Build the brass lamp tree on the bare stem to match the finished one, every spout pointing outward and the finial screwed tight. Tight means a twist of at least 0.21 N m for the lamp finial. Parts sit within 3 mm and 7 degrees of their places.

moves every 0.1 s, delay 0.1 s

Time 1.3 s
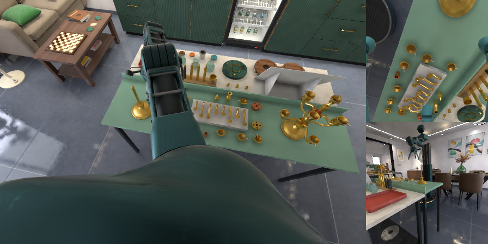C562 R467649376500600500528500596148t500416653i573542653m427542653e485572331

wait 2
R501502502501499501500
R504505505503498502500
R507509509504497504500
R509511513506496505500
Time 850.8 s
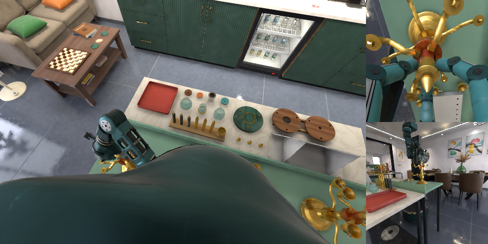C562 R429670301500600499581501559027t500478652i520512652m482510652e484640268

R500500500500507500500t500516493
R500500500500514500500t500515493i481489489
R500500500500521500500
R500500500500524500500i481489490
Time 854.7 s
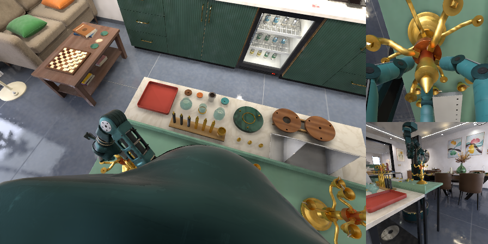C562 R429670301499600500581500559041t500471652i525514652m475515652e484641268

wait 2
Rt500502500i498499500m502499500
Rt500504500i496498500m504498500
Rt500504500m504498500
Rt500504500i496498500m504497500
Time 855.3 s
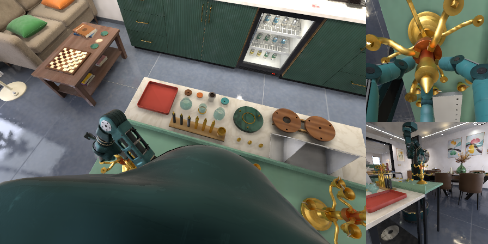C562 R429670301500600500581500559037t500473652i523513652m476514652e484640268

Rt500504500i496498500m504497500
Rt500504500i496498500m504497500
R500500500500501500500t500499500i501500500m505497500
R500500500500507500500t500504499i495497498m505497498
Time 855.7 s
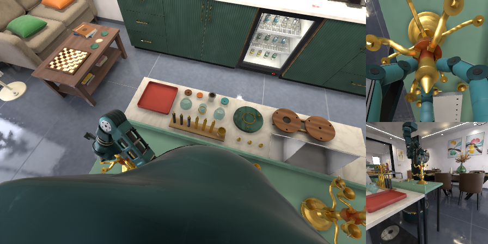C562 R429670301500600500581500559029t500477653i520512653m481511653e484641268

R500500500500514500500t500510496i487493494m512493494
R500500500500521500500t500513495i485491493m514492492
R500500500500525500500
R501500500500528500500
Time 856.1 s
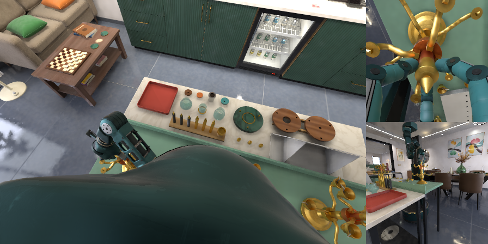C562 R429670301500600500590500544027t500478652i519511652m482510653e486641266

R501500500500529500500
R501500500500530500500
R500500500500530500500t500513494i485491492m515491491
R500500500501528500500t500511495i487492493m513492493
